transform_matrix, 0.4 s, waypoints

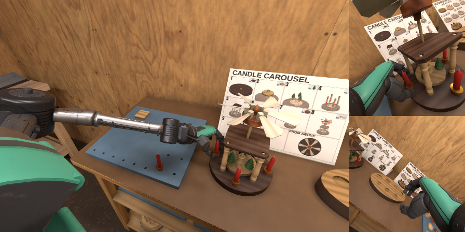R 380 -415 333, 24 8 -97, 92 31 25, 32, tips 15 23 124, 24 71 125, 6 70 125, -10 40 66, -21 39 60. L 509 188 60, 20 -36 -91, -96 11 -26, 32, tips 15 -24 124, 24 -70 125, 6 -71 125, -10 -40 63, -22 -40 58. Base. Head 36 32. Camera 108 53 508, 64 50 -58, 59 -80 -5
right matrix: -0.320 0.917 0.238 0.380 0.947 0.309 0.083 -0.415 0.002 0.252 -0.968 0.333; gripper: 0.032; thumb: 0.015 0.023 0.124; index: 0.024 0.071 0.125; middle: 0.006 0.070 0.125; ring: -0.010 0.040 0.066; little: -0.021 0.039 0.060
left matrix: -0.188 -0.961 0.202 0.509 -0.927 0.105 -0.360 0.188 0.325 -0.255 -0.911 0.060; gripper: 0.032; thumb: 0.015 -0.024 0.124; index: 0.024 -0.070 0.125; middle: 0.006 -0.071 0.125; ring: -0.010 -0.040 0.063; little: -0.022 -0.040 0.058
base: 0.000 0.000 0.000
head: 0.636 0.557

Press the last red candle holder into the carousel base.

right little: -0.022 0.039 0.060
left matrix: -0.263 -0.940 0.218 0.525 -0.954 0.219 -0.206 0.257 0.146 -0.262 -0.954 0.190; gripper: 0.031; thumb: 0.016 -0.024 0.124; ring: -0.010 -0.040 0.066; little: -0.021 -0.039 0.059
